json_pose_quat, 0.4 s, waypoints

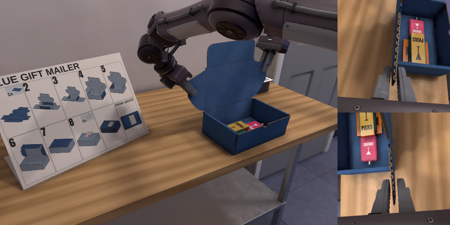R 612 -153 191, -4 43 -90, 99 -9 -9, 11. L 643 181 167, -13 -66 -74, -99 10 9, 10. Base. Camera 52 712 498, 71 -53 -46, -59 -80 1
{"right": {"position": [0.612, -0.153, 0.191], "rotation": [0.176, -0.728, -0.649, -0.131], "gripper": 0.011}, "left": {"position": [0.643, 0.181, 0.167], "rotation": [0.293, 0.637, -0.682, 0.210], "gripper": 0.010}, "base": [0.000, 0.000, 0.000]}

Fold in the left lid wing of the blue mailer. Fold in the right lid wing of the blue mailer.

{"right": {"position": [0.610, -0.150, 0.186], "rotation": [0.174, -0.737, -0.640, -0.133], "gripper": 0.000}, "left": {"position": [0.641, 0.178, 0.164], "rotation": [0.291, 0.643, -0.676, 0.212], "gripper": 0.000}}
